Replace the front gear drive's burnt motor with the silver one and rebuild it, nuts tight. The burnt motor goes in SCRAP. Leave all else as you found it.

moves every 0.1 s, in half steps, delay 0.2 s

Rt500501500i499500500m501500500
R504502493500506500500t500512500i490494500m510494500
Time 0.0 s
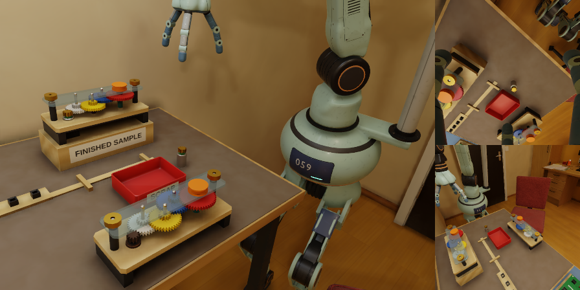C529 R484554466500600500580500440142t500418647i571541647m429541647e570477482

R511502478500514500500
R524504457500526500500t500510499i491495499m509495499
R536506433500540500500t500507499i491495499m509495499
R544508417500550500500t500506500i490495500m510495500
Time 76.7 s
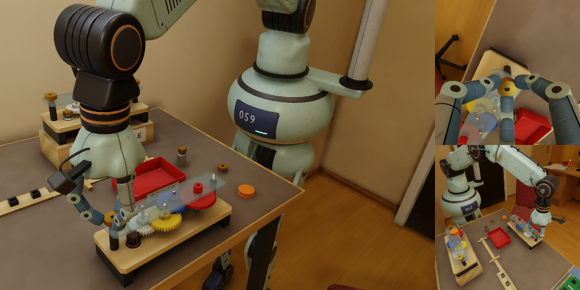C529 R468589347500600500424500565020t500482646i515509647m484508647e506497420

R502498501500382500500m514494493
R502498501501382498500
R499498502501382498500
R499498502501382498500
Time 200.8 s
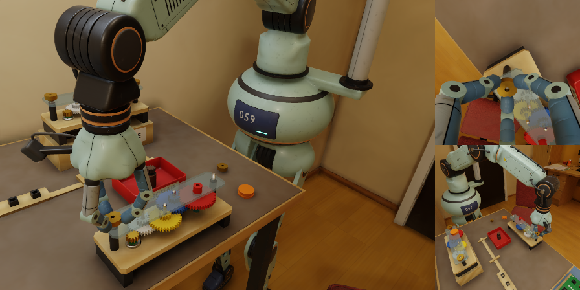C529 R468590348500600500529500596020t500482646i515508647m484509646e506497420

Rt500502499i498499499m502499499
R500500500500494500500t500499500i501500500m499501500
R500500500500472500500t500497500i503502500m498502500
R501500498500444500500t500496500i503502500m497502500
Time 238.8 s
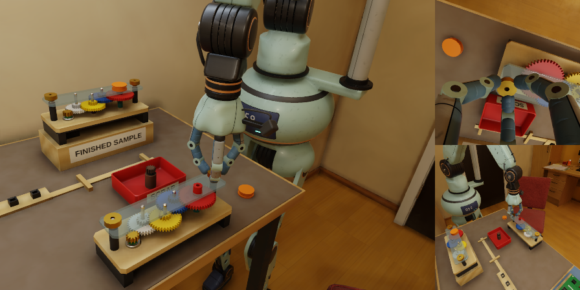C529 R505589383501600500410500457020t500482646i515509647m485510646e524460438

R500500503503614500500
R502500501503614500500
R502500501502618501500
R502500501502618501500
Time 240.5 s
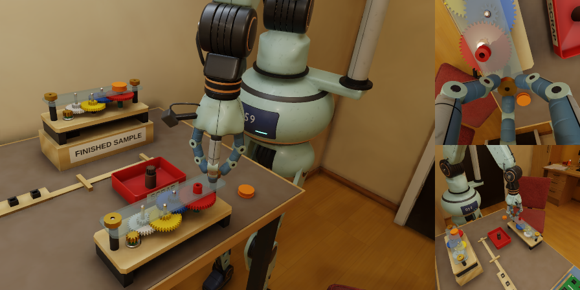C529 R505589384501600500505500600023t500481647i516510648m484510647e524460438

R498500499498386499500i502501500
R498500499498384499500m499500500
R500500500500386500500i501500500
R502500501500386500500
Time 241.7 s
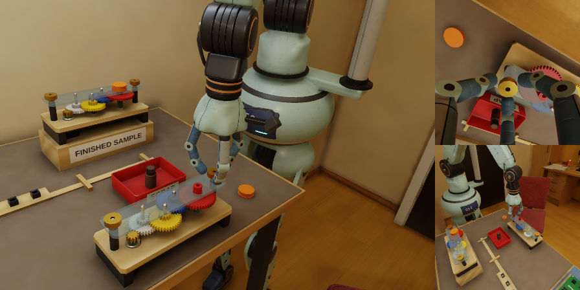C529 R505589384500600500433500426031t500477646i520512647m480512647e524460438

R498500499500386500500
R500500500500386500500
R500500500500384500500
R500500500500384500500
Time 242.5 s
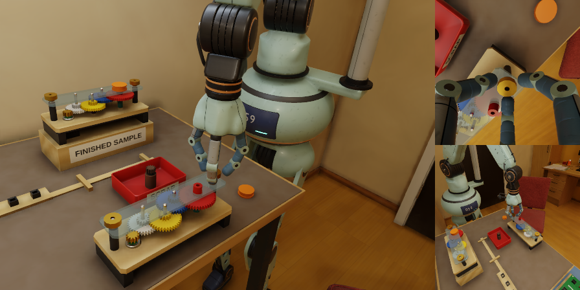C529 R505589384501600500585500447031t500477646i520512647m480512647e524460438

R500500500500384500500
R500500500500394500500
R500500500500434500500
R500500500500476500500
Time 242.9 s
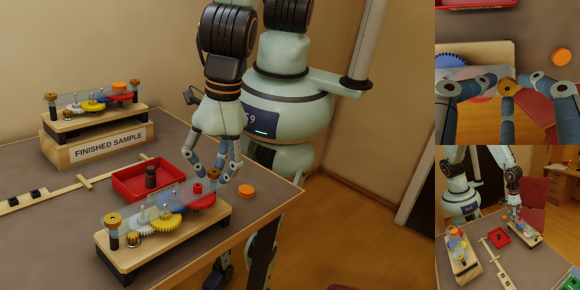C529 R505589384501600500596499530031t500477646i520512647m480512647e523460437

hold
hold
Rt500504501i496497500m504497500
hold
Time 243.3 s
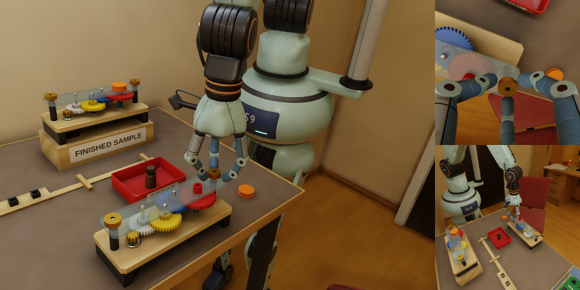C529 R505589384501600500583499556031t500477646i520512647m480512647e523460437

R500500503t500504500i495497500m504497500
R500500503500506500500t500506500i498498500m505497500
R500500500500528500500t500501499i499499499m501500499
R500500500500554500500t500505498i494497497m506497497
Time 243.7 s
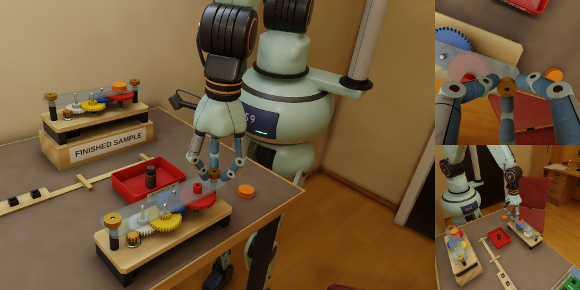C529 R505589384501600500583499556023t500480647i517510647m483509647e523460437

R500500500500584500500t500509496i488494494m511493494
R500500500500606500500t500510495i488494494m511491493
R500500500500612500500t500511495i488493494m512490493
R500498500502614501500t500511495i487493494m512490493
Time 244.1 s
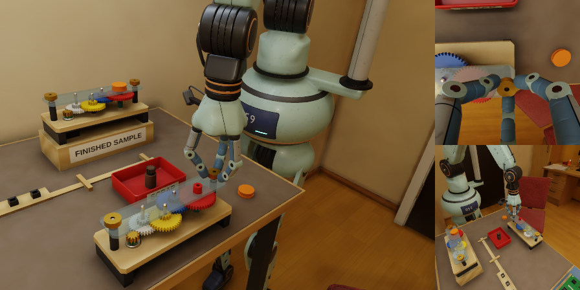C529 R505589384501600500599499510020t500482647i515509646m485510646e523460438

R499498502502616501500
R499500502500616500500
R499498502500616500500
R499498502502614501500
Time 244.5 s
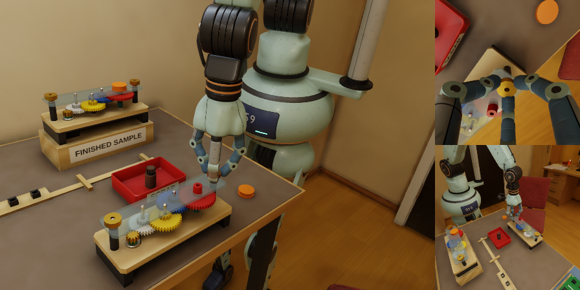C529 R505589384501600500572499431019t500482646i514509646m485510646e524460438

R499500502502616501500i488492493m512489492
R499500502500614500500
R499498502500614500500
R500498503501614498500
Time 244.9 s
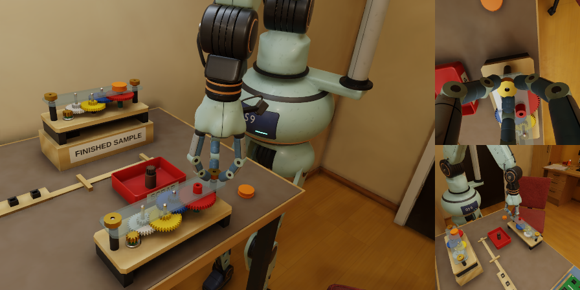C529 R505590383500600500494500400019t500482646i515509646m485510646e524460437

R500500503500618500500m511488493
R500498503502616501500
R502498501502614501500
R502500501500616500500
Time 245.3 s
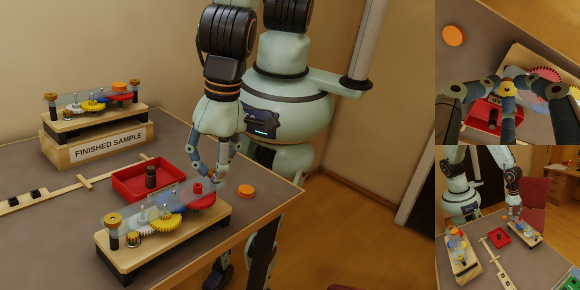C529 R505590384500600499421500439019t500482646i515509646m485510646e523460438

R500498503500614500500
R502498501501614498500
R502500501501616498500
R502498501502616501500
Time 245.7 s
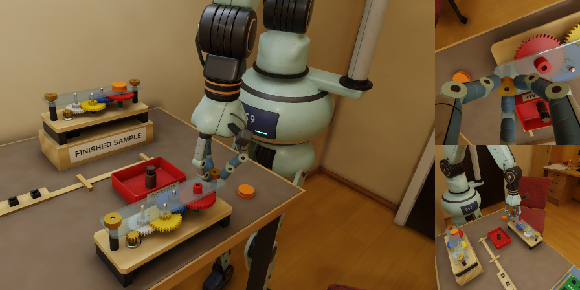C529 R505590384501600500402501521019t500482647i515509646m485509646e523460438

R502498501502614501500
R503500500502616501500
R503498500500616500500i488493494m510488493
R503498500500608500500
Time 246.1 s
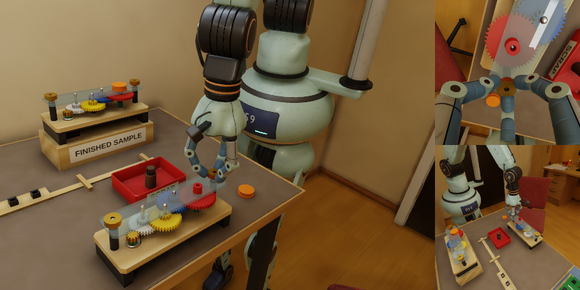C529 R505590384501600500453500588019t500482647i515509646m485509646e523460437

R501500498500570500500
hold
R501498498
hold
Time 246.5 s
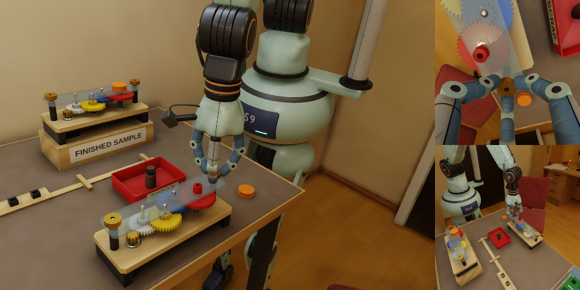C529 R505590384501600500514500599019t500482647i514509646m485509646e523460438

Rt500508497i491495496m509491495
Rt500503499i497498499m503497499
R501498498500494500500t500499500i501500500m499501500
R501500498500472500500t500497500i503502500m497501500
R501500498500444500500t500496499i503502499m496502499
R501500498500414500500
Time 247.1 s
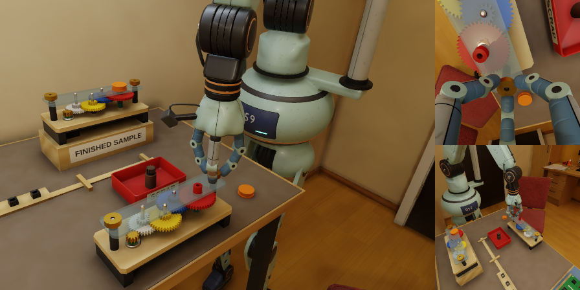C529 R505589384501600500513500599022t500481647i515510647m484509647e523460438

R500500500498394499500t500498500i502500500m498501500
R500500500498386499500
R500500500500386500500
R500500500500386500500i501500500m499501500
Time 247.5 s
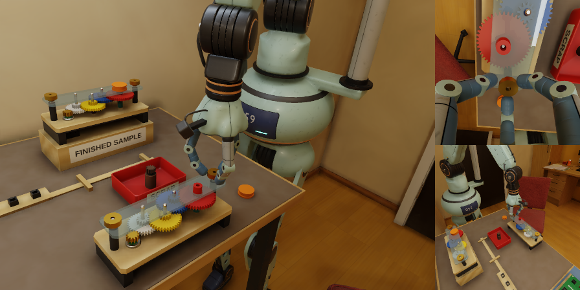C529 R505590384501600500454500589029t500477646i518511646m481511646e523460437

R500500500498386499500
R500500500498382499500
R498500499498384499500
R500500500500384500500
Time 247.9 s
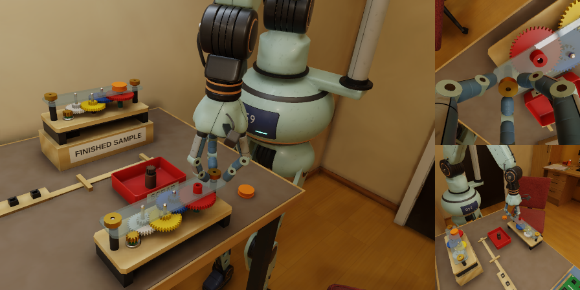C529 R505589384501600500403501523030t500476647i520511646m480512646e523460437

R500500500500384500500
R500500500498384499500
R500500500498386499500
R500500500500386500500
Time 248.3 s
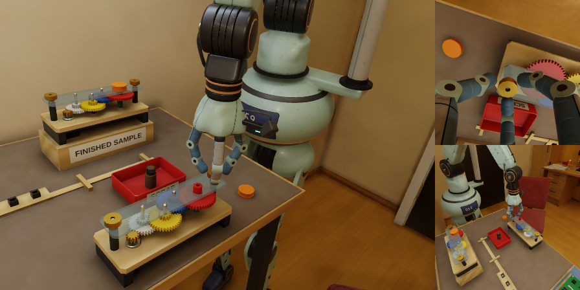C529 R505589384501600500420500440031t500476647i520511646m479512646e524460437

R500500500500384500500
R500500500500384500500
R500500500500384500500
R500500500498384499500
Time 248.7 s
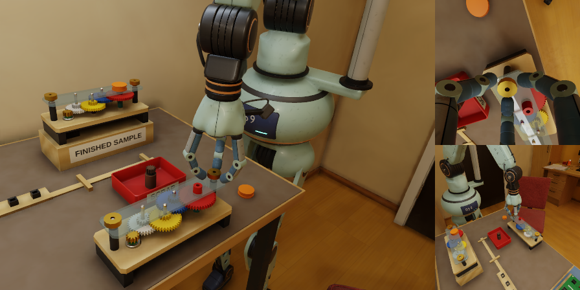C529 R505589384501600500494500400031t500476647i520511646m479512646e523460437

R500500500498384499500
R500500500500384500500
R500500500500386500500
R500500500500384500500
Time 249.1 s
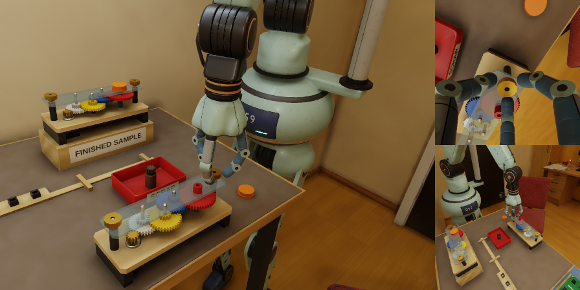C529 R505589384501600500573499432031t500476647i520511646m479512646e523460437

R500500500498384499500
R500500500498384499500
R500500500498390499500
R500500500500434500500
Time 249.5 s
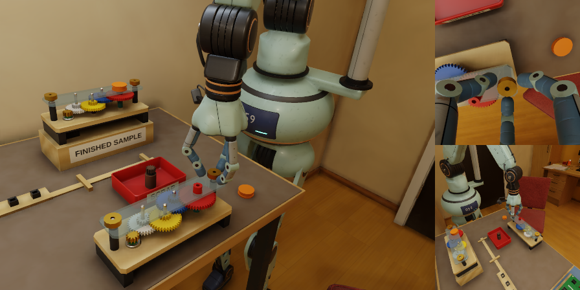C529 R505589384501600500599499511031t500476647i520511646m479512646e523460437

R500500500499478502500
hold
R500500500500500500500
hold
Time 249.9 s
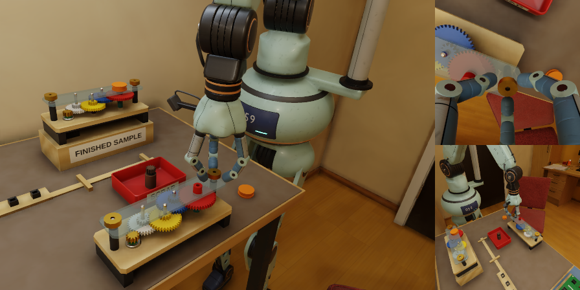C529 R505589384501600500581500559031t500476647i520511646m479512646e523460437

hold
Rt500505500i496498500m504498500
hold
Rt500505500
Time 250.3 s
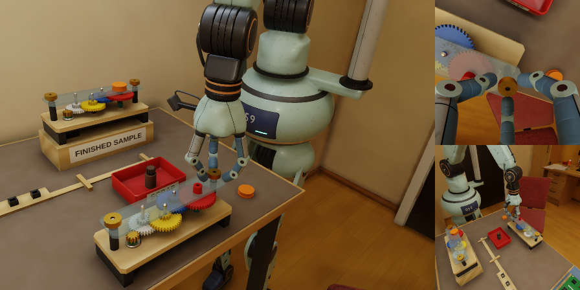C529 R505589383501600500581499559031t500477647i520511646m479512646e523460437

R499500502500506500500t500505500m504498500
R499500502500528500500t500501500i501500500m504498500
R500500500500556500500t500502499i499499499m501499499
R500500500500584500500t500506497i493496497m505496497
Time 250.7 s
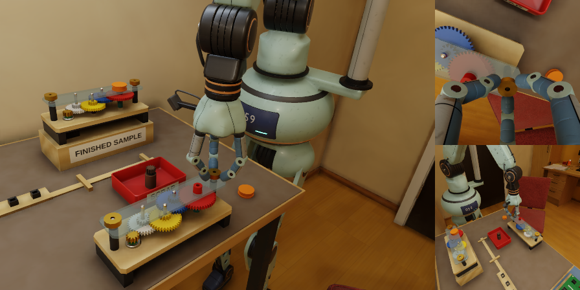C529 R505589384501600500583500556023t500482647i517510647m483510647e523460437

R500500500502604501500t500510495i489494494m509493494
R500500503502614501500i489494495m510493495
R502500501500618500500t500511495i488493494m511493494
R502498501500616500500t500511495i487492494m512493494
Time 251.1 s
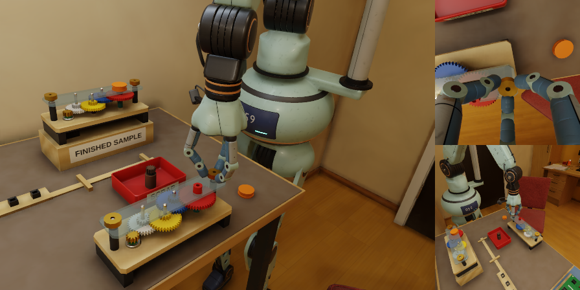C529 R505590383500600500600500492020t500482646i516509646m484509646e523460437

R500498500501614498500
R500500500501614498500
R502500501502614501500
R502498501502616501500
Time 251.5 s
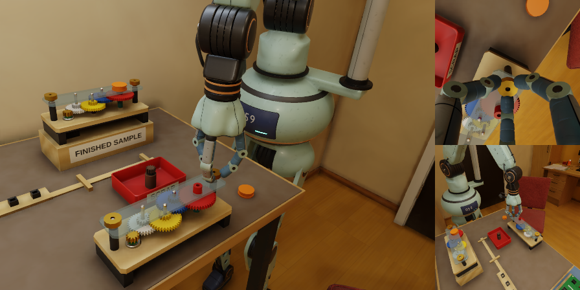C529 R505590384501600500558499418020t500482646i516509646m485509646e523460437

R500498500500618500500
R500500500500616500500
R500500500502616501500
R501500498502618501500
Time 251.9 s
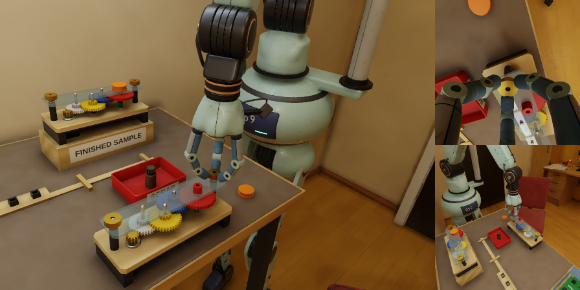C529 R505590384501600500476500403020t500482646i516509646m485509646e523460437

R501500498500618500500
R500498500500616500500
R500498500500618500500
R500500500502616501500
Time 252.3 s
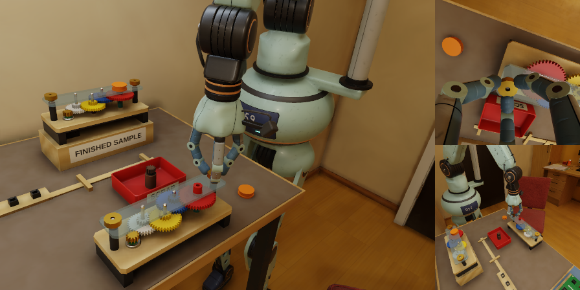C529 R505590384501600500410501457020t500482646i516509646m485509646e523460437

R500500500502616501500
R500500500500616500500
R500500500500616500500
R500500500502614501500
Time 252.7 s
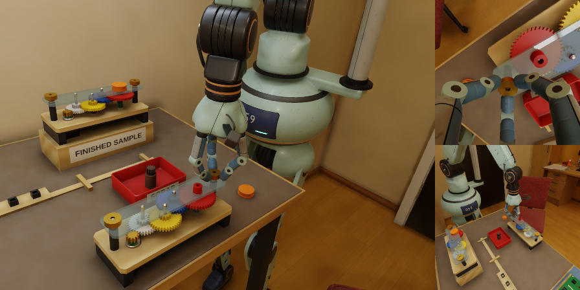C529 R505590384501600500409501542020t500482646i516509646m485509646e523460437

R500500500502616501500
R500500500500616500500
R500500500500608500500
R499498502500568500500
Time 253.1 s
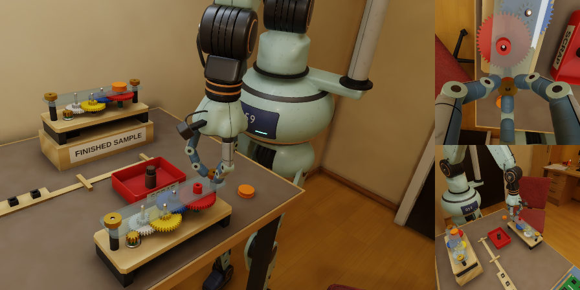C529 R505590384501600500473500596020t500482646i516509646m485509646e523460437

hold
R500500500
Ri488491493
Rt500509496i491493495m509495496
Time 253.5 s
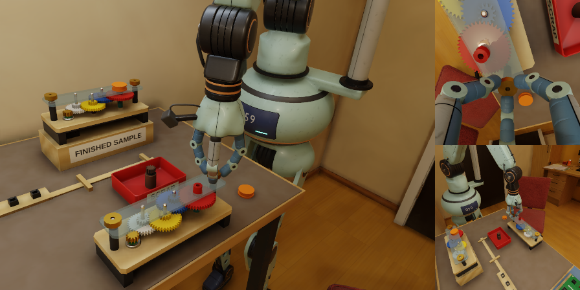C529 R505590384501600500514500599020t500482646i516509646m485509646e523460438

Rt500503499i497498499m503498499
R499500502500496500500t500499500i501501500m499501500
R499500502500472500500t500497500i503502500m497502500
R499500502500444500500t500496500i503502500m497502500
R500500500500414500500
R500500500500396500500
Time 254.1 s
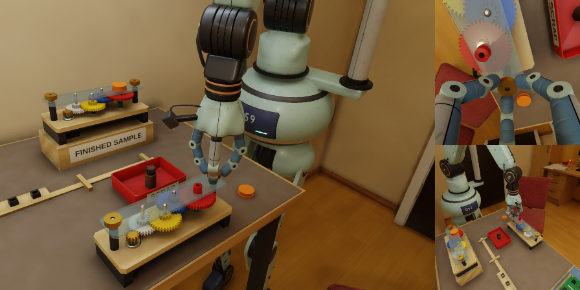C529 R505590384501600500505500600024t500480647i517510646m482509646e523460437

R500500500500384500500i501501500
R498500499498384499500t500499500m499501500
R498500499498382499500
R500500500500384500500
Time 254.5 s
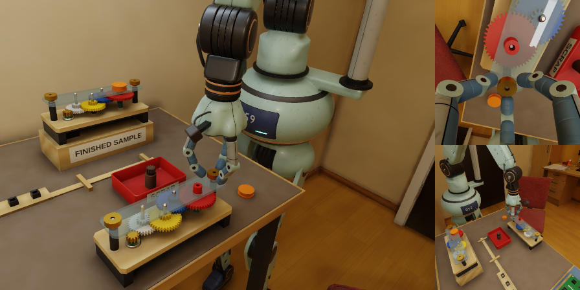C529 R505590384500600500437500578029t500477647i519511646m481511646e523460437

R502500501500384500500
R500500500498386499500
R500500500498386499500
R500500500500384500500
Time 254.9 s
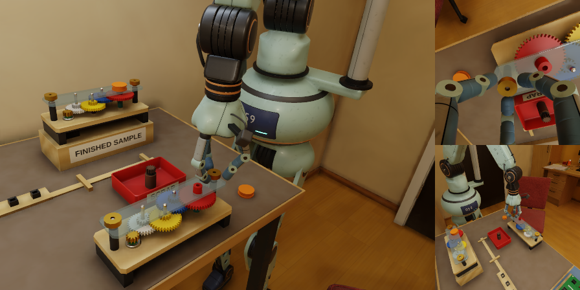C529 R505590384500600500400500500031t500477647i520512646m480512646e523460437

R500500500500382500500
R500500500500382500500
R500500500500382500500
R500500500500384500500
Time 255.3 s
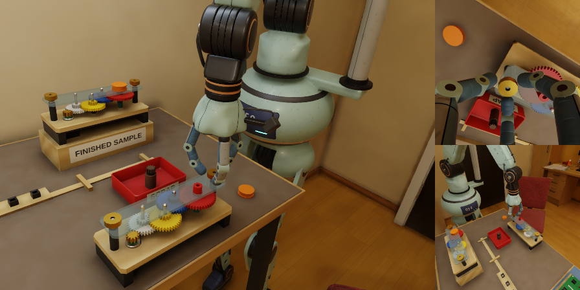C529 R505590384500600500435500424031t500476647i520512646m480512646e523460437

R500500500498384499500
R500500500498384499500
R500500500500382500500
R500500500500382500500
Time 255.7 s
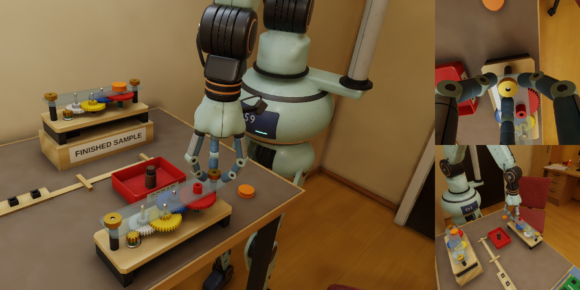C529 R505590384501600500517499402031t500476647i520512646m480512646e523460438

R500500500500386500500
R500500500500382500500
R500500500500382500500
R500500500498384499500
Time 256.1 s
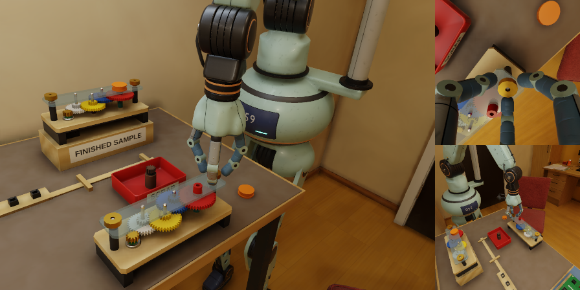C529 R505590384501600500587499450031t500476647i520512646m480512646e523460437

R500500500498384499500
R500500500500390500500
R500500500500432500500
R500500500500476500500
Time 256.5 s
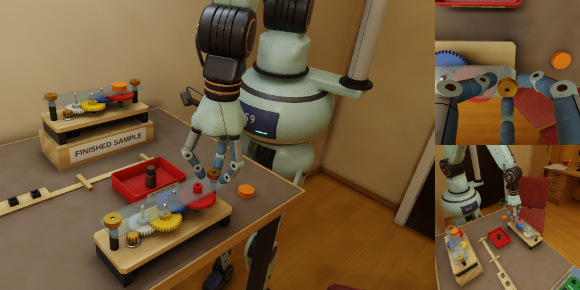C529 R505590384501600500594499535031t500476647i520512646m480512646e523460437

hold
hold
Rt500506499i496498500m504498500
hold
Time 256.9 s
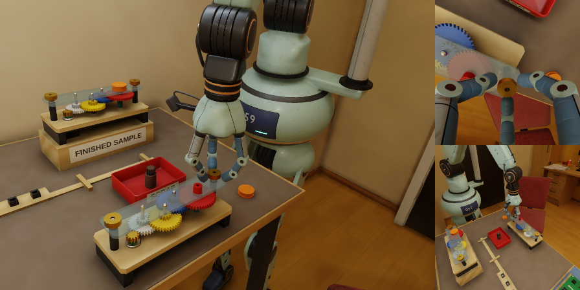C529 R505590384501600500579499562031t500476647i520512646m480512646e523460437

R501500498t500505500i496497500
R501500498500506500500t500499500i496497500
R500500500500528500500i498499500m499500500
R500500500500556500500t500505498i495497497m505497498
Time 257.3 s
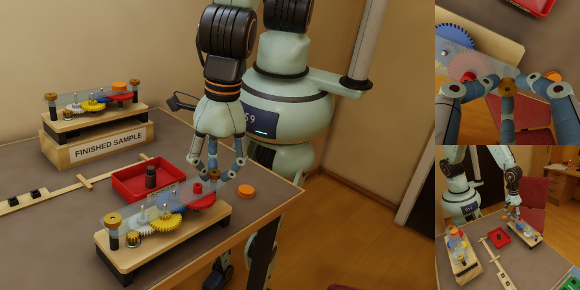C529 R505590384501600500579499561023t500481647i517510647m483510647e523461437

R500500500500584500500t500509497i491495495m509494496
R500500500500604500500t500510497i489495494m511493495
R501500498502616501500t500508497m509494495
R501500498502618501500t500508496i487496494m510493494
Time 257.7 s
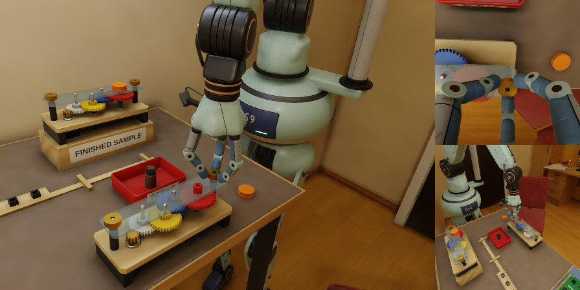C529 R505590384501600500598499517020t500482646i516507646m484510646e523460437

R501500498500618500500t500509496i486495494m511492494
R500500500500618500500i485495493m511492494
R500500500500616500500t500510496i485496493
R500500500502616501500
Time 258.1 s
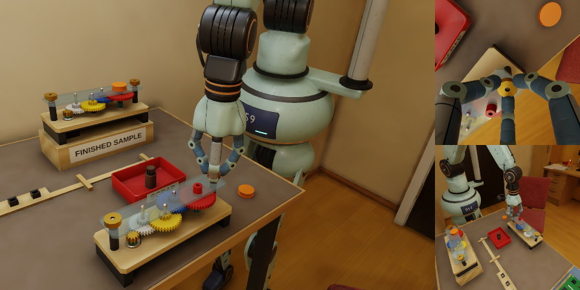C529 R505590384501600500576499435019t500482646i516507646m485510646e523460437

R498500499502616501500
R498500499500614500500
R498500499500616500500
R498500499500618500500
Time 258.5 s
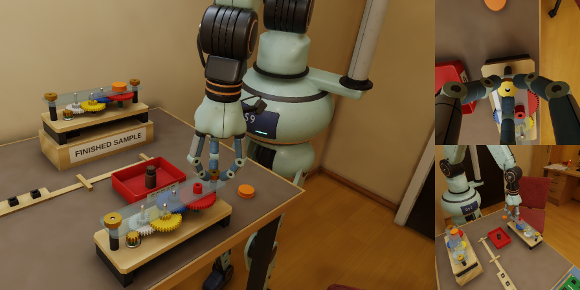C529 R505590384500600500499500400019t500483646i516507646m485510646e523461437

R498500499500618500500
R500500500500618500500
R499500502500618500500
R499500502502616501500
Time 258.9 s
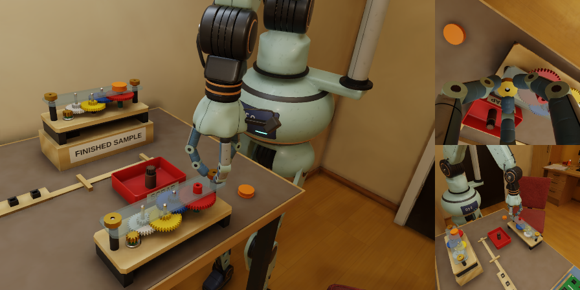C529 R505590384501600500422500437019t500483646i516507646m485510646e523461437

R499500502502616501500
R499500502500616500500t500510495i485497493m512492494
R499500502500618500500
R499500502502616501500
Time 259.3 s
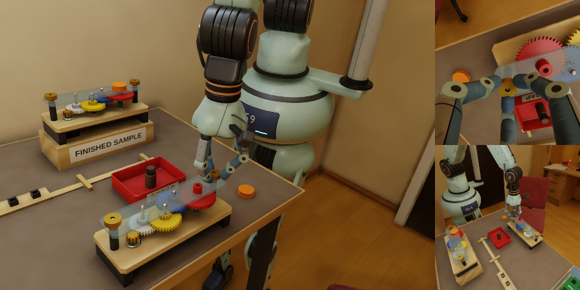C529 R505590383501600500402501519019t500483646i516507646m485510646e523461437

R500500503502616501500
R500500503500618500500
R500500503500616500500
R502500501502610501500
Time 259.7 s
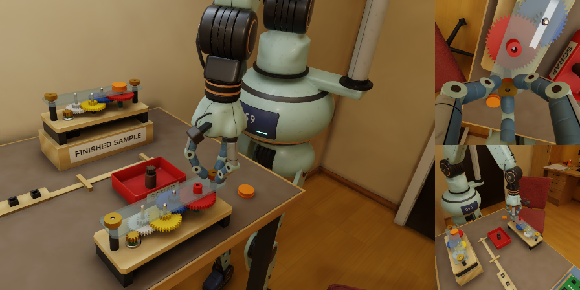C529 R505590383501600500452500588019t500483646i515508646m484510646e523461437

R502500501503570500500
hold
R502500501500504500500
hold
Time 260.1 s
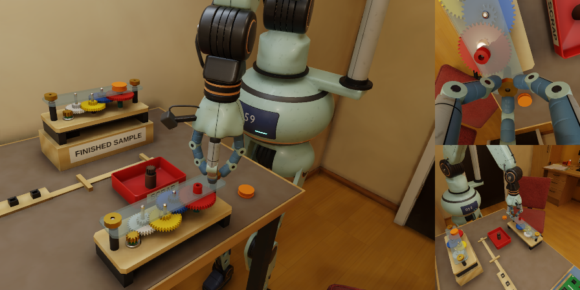C529 R505590383501600500514500599019t500483646i515508646m484510646e523461437

hold
R503500503500498500500t500507497i489497495m510494495
R503500503500494500500t500502499i496499499m503498499
R503500503500472500500t500499500i501501500m499501500
R503500503500444500500t500497500i503502500m497502500
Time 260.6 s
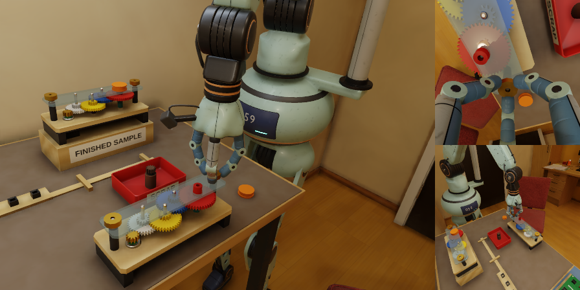C529 R505590383501600500514500599019t500483646i515508646m484510646e523461437

R503500503500414500500t500497500m497502500
R502500501500392500500
R500500500498384499500
R500500500498382499500
